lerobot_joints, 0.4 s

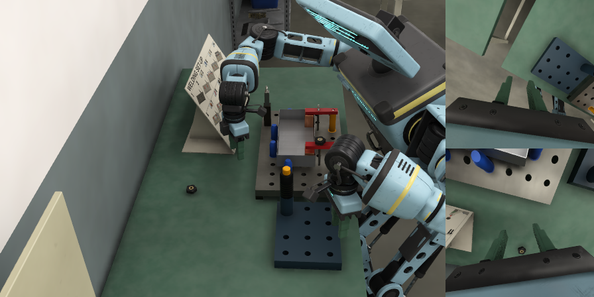R joints 130 25 -100 91 -78 85 56, 531 -102 136, 0 0 -100, -15 99 0, 53. L joints 133 77 -81 117 105 -110 42, 392 398 237, 1 0 -100, 0 -100 0, 31. Torso joints 405. Base. Camera 782 1276 1165, -12 -80 -59, -98 20 -7
{"right_j1.pos": 130.0, "right_j2.pos": 24.8, "right_j3.pos": -100.1, "right_j4.pos": 90.8, "right_j5.pos": -78.2, "right_j6.pos": 85.5, "right_j7.pos": 55.8, "right_grip.pos": 48, "left_j1.pos": 133.1, "left_j2.pos": 77.3, "left_j3.pos": -80.8, "left_j4.pos": 116.8, "left_j5.pos": 104.8, "left_j6.pos": -110.3, "left_j7.pos": 42.3, "left_grip.pos": 29, "t1.pos": 404.7, "forward.pos": 0.0, "left.pos": 0.0, "turn_left.pos": 0.0}

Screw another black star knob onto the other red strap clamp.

{"right_j1.pos": 130.2, "right_j2.pos": 24.9, "right_j3.pos": -100.0, "right_j4.pos": 91.4, "right_j5.pos": -78.2, "right_j6.pos": 85.5, "right_j7.pos": 56.3, "right_grip.pos": 48, "left_j1.pos": 133.2, "left_j2.pos": 77.7, "left_j3.pos": -80.6, "left_j4.pos": 117.2, "left_j5.pos": 105.0, "left_j6.pos": -110.4, "left_j7.pos": 42.3, "left_grip.pos": 29, "t1.pos": 404.7, "forward.pos": 34.6, "left.pos": -17.0, "turn_left.pos": 2.2}
